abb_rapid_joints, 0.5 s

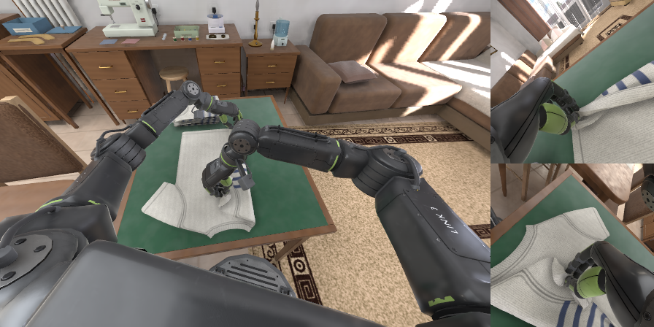R joints 77 1 -86 94 88 -69 -24, 320 162 774, 7 -16 -99, -40 90 -17, 0, tips 15 42 122, 22 56 125, 4 53 124, -12 50 122, -28 52 109. L joints 63 36 -52 59 102 -64 -59, 622 211 775, 11 -23 -97, -40 88 -26, 0, tips 16 -42 123, 21 -57 125, 4 -56 125, -12 -51 122, -27 -53 109. Torso joints 279. Base. Head 14 52. Camera 95 43 1242, 60 13 -79, 24 -97 2
T_ROB_R: MoveAbsJ [76.6,1.4,-85.7,94.0,87.6,-68.7,-23.9], vmax, fine, tool0;
T_ROB_R: g_MoveTo 0.0;
T_ROB_R: Set_thumb [15.2,42.3,122.4];
T_ROB_R: Set_index [21.5,55.8,125.2];
T_ROB_R: Set_middle [3.7,53.1,124.5];
T_ROB_R: Set_ring [-12.3,49.7,121.8];
T_ROB_R: Set_little [-27.7,51.8,109.3];
T_ROB_L: MoveAbsJ [62.8,35.8,-52.4,58.8,102.3,-64.1,-59.4], vmax, fine, tool0;
T_ROB_L: g_MoveTo 0.0;
T_ROB_L: Set_thumb [15.6,-42.0,122.7];
T_ROB_L: Set_index [20.6,-56.5,125.3];
T_ROB_L: Set_middle [4.1,-56.1,125.2];
T_ROB_L: Set_ring [-12.3,-50.7,121.7];
T_ROB_L: Set_little [-27.4,-52.7,109.3];
Set_torso [278.8];
Set_base [0.0,0.0,0.0];
Set_head [14.0,52.0];

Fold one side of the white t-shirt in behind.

T_ROB_R: MoveAbsJ [77.2,-3.9,-85.4,91.1,87.0,-69.0,-21.4], vmax, fine, tool0;
T_ROB_R: g_MoveTo 32.0;
T_ROB_R: Set_thumb [15.3,22.6,124.3];
T_ROB_R: Set_index [21.1,70.6,124.9];
T_ROB_R: Set_middle [3.8,69.9,125.4];
T_ROB_R: Set_ring [-12.9,70.4,122.1];
T_ROB_R: Set_little [-27.8,71.5,109.2];
T_ROB_L: g_MoveTo 0.3;
T_ROB_L: Set_thumb [16.9,-56.3,116.4];
T_ROB_L: Set_index [20.0,-45.6,121.2];
T_ROB_L: Set_middle [4.3,-51.7,122.9];
T_ROB_L: Set_ring [-12.3,-51.1,121.7];
T_ROB_L: Set_little [-27.3,-52.7,109.3];
Set_base [-0.2,0.0,0.0];
